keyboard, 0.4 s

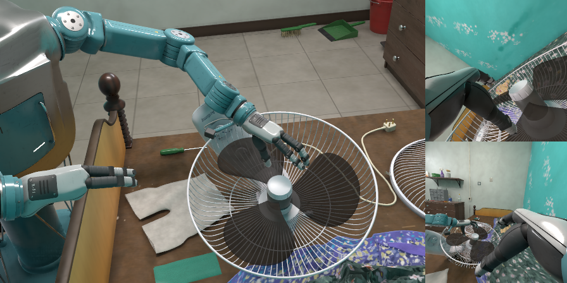R -225 494 550, 35 68 64, 93 -34 -15, 96, tips 15 -12 123, 21 106 124, 4 106 125. L 122 688 804, 44 87 -22, -61 47 64, 96, tips 15 12 123, 21 -106 124, 4 -106 125. Camera 971, -4 60 80, 100 7 0

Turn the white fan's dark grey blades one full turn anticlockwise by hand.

L> a44 f15 s40
